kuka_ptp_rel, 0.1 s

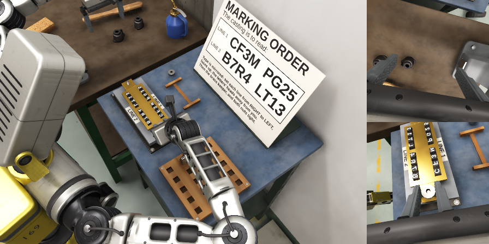R joints 110 58 -108 126 -71 40 -16, 383 -70 61, 16 67 -72, 97 -24 0, 26. L joints 121 43 -109 66 -70 102 -82, 518 323 164, 0 0 -100, -97 23 0, 110. Torso joints 355. Base. Camera 52 -487 912, 38 37 -85, 67 -74 -2

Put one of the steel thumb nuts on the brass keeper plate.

R: PTP_REL {A1 -0.09, A2 0.03, A3 -0.05, A4 0.02, A5 -0.09, A6 -0.07, A7 -0.03}
R: GRIP(0.0)
